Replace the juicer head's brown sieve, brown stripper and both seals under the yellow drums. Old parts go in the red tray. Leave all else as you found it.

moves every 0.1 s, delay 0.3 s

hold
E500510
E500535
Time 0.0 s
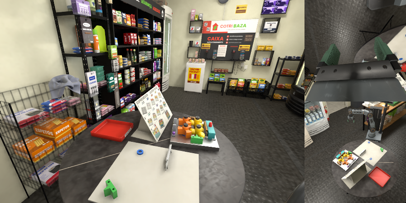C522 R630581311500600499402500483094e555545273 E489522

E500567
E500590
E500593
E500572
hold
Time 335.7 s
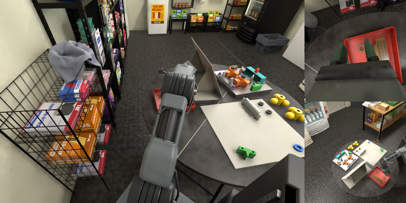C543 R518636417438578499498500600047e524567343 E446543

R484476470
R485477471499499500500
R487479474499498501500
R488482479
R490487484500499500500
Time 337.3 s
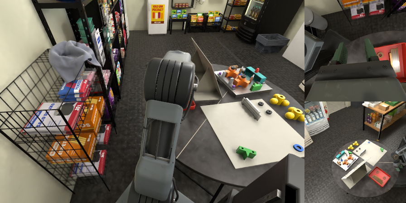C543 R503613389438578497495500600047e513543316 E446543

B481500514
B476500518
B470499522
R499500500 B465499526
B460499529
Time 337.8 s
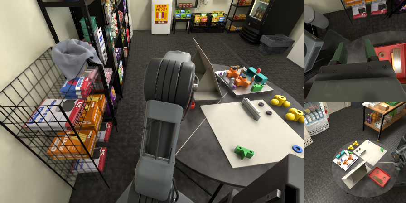C543 R503614389438578496495500600047e512543317 E446543

R500500499 B455499531
B450498536
B446498540
B443498542
B439498544
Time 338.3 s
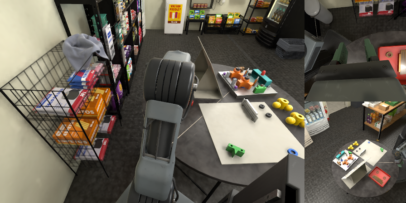C543 R503614389438578496495500600047e511543317 E446543

B436497548
R500500500500499500500 B433497550
B430497551
B428496551
B426496554
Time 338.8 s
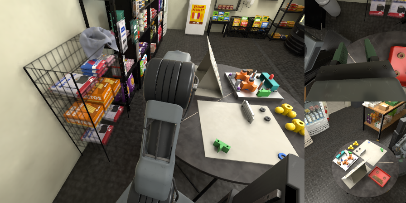C543 R503613389438578497495500600047e511543318 E446543

B425496554
B424496554
B424496556
B424496555
B424496555
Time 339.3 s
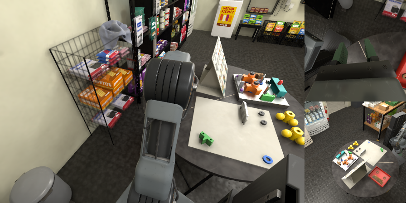C543 R503614389438578496494500600047e510543319 E446543

B424496555
B426496554
B428496553
B430496551
B432496548
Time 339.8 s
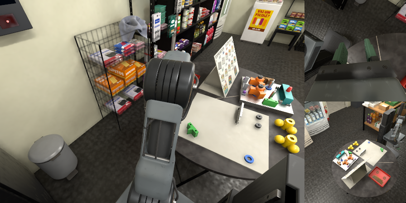C543 R503614389438578496494500600047e510543319 E446543

B434497546
B438497543
B442497542
B446497540
B449498535
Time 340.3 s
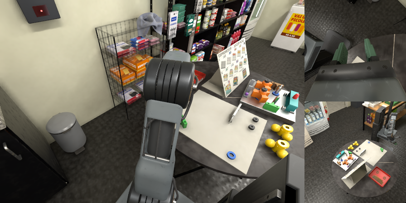C543 R503614389438578496494500600047e511543318 E446543

B454498531
B459498529
R500500501 B464499526
B469499520
R501500500 B474499516
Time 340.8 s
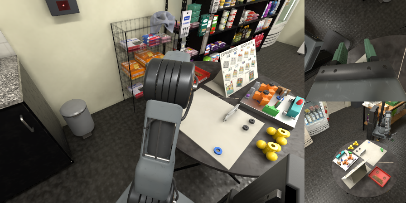C543 R503614389438578496494500600047e511543317 E446543

B479499513
B485499508
B491500505
hold
hold
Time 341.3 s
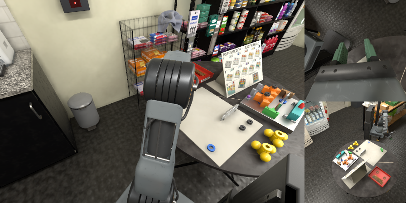C543 R503613389438578496494500600047e512543317 E446543

hold
hold
hold
R507502495500502500500 B500500500
R515503490500504500500
